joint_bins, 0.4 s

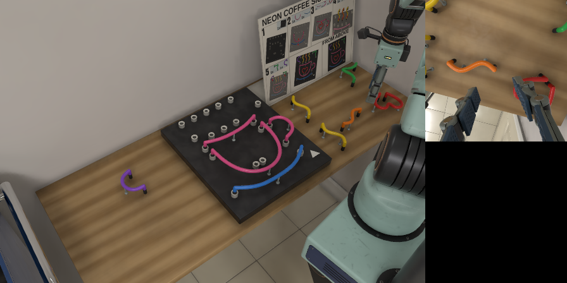R joints 69 42 12 98 -11 42 -75, 292 -445 878, 0 1 -100, 41 -91 -1, 56. Torso joints 378. Base. Camera -51 547 1695, 48 -46 -75, -69 -72 0

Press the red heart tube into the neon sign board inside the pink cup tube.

147 140 140 112 115 136 72 79 128 128 128 128
